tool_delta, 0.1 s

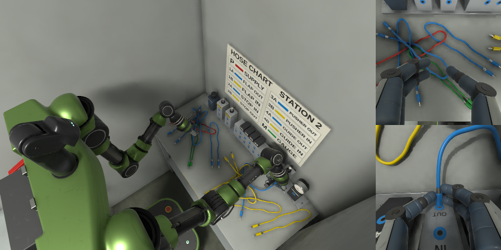R 326 1223 380, 5 100 4, -59 0 81, 6, tips 0 -11 142, 12 12 145, -12 12 145. L -75 1135 671, 39 88 26, 48 4 -88, 25, tips 0 21 145, 12 -21 147, -12 -21 147. Base. Camera 1277, -8 85 52, 100 10 0

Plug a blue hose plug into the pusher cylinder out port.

R503500501500500500494t500509496i500490496m500492497 L500500500500500500499t500501500i500499500m500499500 B500500500
